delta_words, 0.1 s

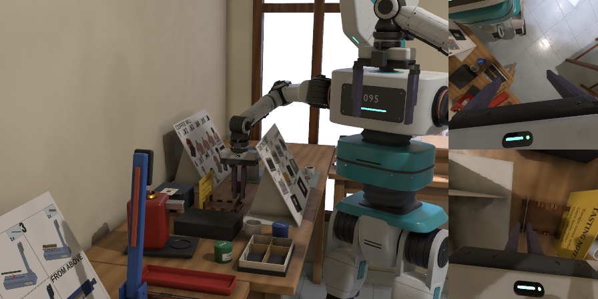R 56 612 1851, 0 100 0, -97 0 25, 18. L 389 225 1307, 0 100 0, 71 0 -70, 128. Base. Camera 1457, 0 23 97, 100 -1 0

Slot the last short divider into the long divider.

R right 1 down 11 L right 0
